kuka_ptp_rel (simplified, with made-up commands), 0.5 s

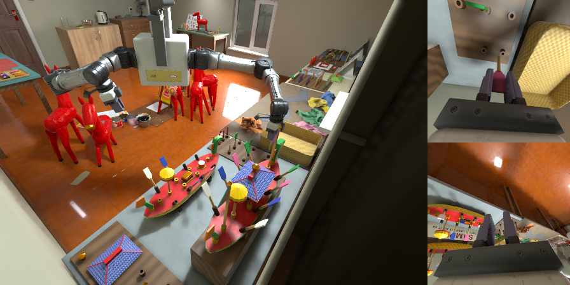R joints 79 42 -65 108 -79 100 150, 473 -157 1080, -13 24 -96, -99 -14 10, 20. L joints 89 77 -106 81 91 -73 54, 468 611 908, 2 2 -100, -77 64 0, 23. Torso joints 322. Base. Camera 1337 208 1552, -78 8 -62, 6 100 4

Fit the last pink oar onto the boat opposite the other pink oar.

R: PTP_REL {A1 -0.04, A2 -0.01, A3 -0.02, A4 -0.01, A5 -0.05, A6 -0.04, A7 -0.03}
R: GRIP(20.2)
L: PTP_REL {A1 4.61, A2 -6.36, A3 0.54, A4 10.39, A5 -6.59, A6 -3.55, A7 17.91}
L: GRIP(0.3)
